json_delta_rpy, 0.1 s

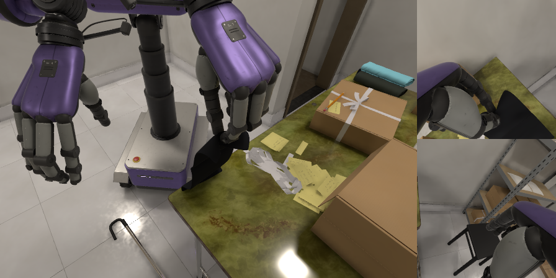R 750 37 914, 0 0 -100, 100 0 0, 168, tips 26 -18 216, 37 182 218, 7 183 219, -22 184 213, -49 181 180. L 751 389 1003, -1 0 -100, -74 -67 1, 0, tips 36 -69 217, 38 -99 215, 10 -76 130, -17 -71 117, -37 -68 105. Camera 1140 380 1355, -71 -5 -71, -9 100 1

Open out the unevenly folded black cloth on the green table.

{"left": {"position": {"x": 10.2, "y": 9.2, "z": -12.8}}}
